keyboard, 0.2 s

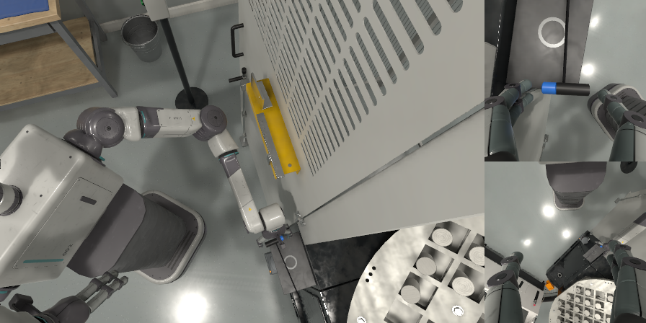R -278 613 -106, 0 100 0, 49 0 87, 126, tips 0 -75 146, 12 74 147, -12 74 147. L 122 1260 60, 11 95 -28, -92 -1 -39, 101, tips 0 59 145, 12 -58 147, -12 -58 146. Camera 1270, -1 96 30, 100 1 0

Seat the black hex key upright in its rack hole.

L> d1 f12 s3
